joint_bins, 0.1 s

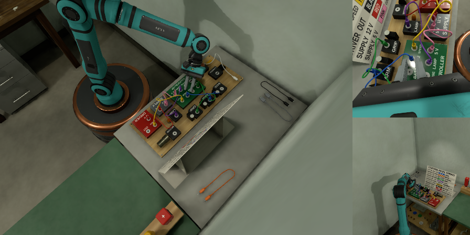R joints -50 6 109 -38 80 -62, 543 355 68, 35 -53 -77, -83 -55 0, 20. Camera 1059 23 1019, -39 18 -90, 55 84 -7

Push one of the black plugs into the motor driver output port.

127 127 126 129 131 127 46
